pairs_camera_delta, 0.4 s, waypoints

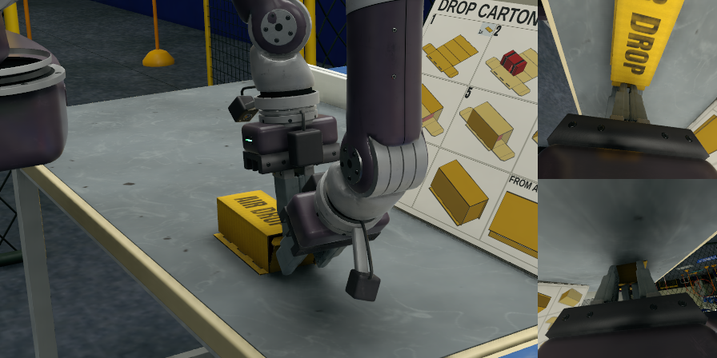R 39 85 991, -29 47 84, -91 15 -40, 32. L 32 56 992, 9 98 19, 90 -16 40, 5. Base. Camera 416, -3 -95 -31

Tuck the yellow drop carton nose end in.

R: position x=-2 y=-1 z=+2 rotation rx=+0.1 ry=-0.2 rz=-0.5 grip=-1 | L: position x=+0 y=+1 z=+0 rotation rx=+0.7 ry=-0.1 rz=+0.0 grip=+3 | base forward=+0 left=+0 turn_left=+0.0
